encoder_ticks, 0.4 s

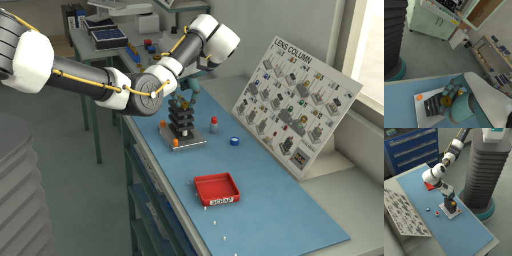R joints 48 25 60 57 -110 -83, 537 -341 1015, 0 0 -100, 9 100 0, 20, tips 15 28 124, 24 62 125, 6 64 125, -10 43 56, -22 42 51. Torso joints 459. Base. Camera -526 -709 1593, 82 27 -51, 31 -95 1
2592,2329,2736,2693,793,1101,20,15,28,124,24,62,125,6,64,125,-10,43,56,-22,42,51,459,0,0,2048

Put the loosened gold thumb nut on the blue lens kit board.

2544,2363,2860,2749,801,1234,5,14,38,122,23,55,123,6,59,123,-10,43,56,-22,42,50,459,0,0,2048
